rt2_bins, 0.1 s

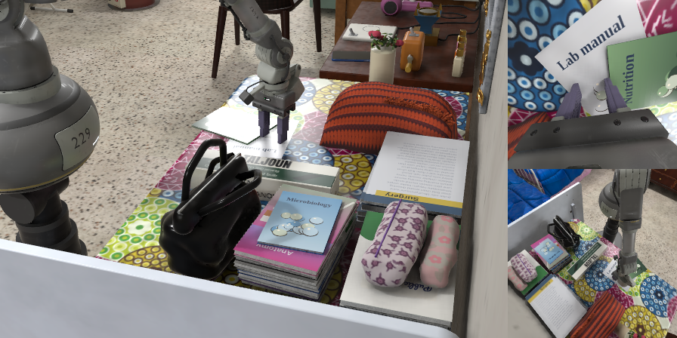R 468 343 16, -4 2 -100, -94 34 4, 44. Camera 886 -981 769, -29 80 -52, 95 32 -4

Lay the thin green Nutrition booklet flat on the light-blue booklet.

0 126 129 128 127 128 128 71
